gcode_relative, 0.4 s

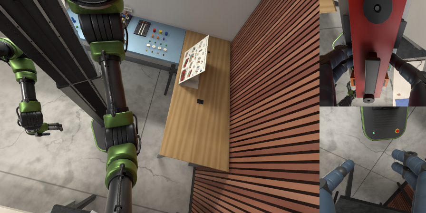R 118 -259 166, -4 16 -99, -3 99 16, 62, tips 0 -40 145, 12 39 146, -12 39 146. L 695 53 627, -1 0 -100, 68 -74 0, 46, tips 0 32 145, 12 -29 146, -12 -32 147. Base. Camera 522 192 1069, -32 25 -91, 40 91 11

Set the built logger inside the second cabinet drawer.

T1 G91 G1 X-0.3 Y0.0 Z0.0 A0.0 B0.0 C0.0 S62.1
T2 G91 G1 X-0.3 Y0.1 Z0.1 A0.0 B0.0 C0.0 S30.9
M100 (base) -9.6 1.6 -2.6
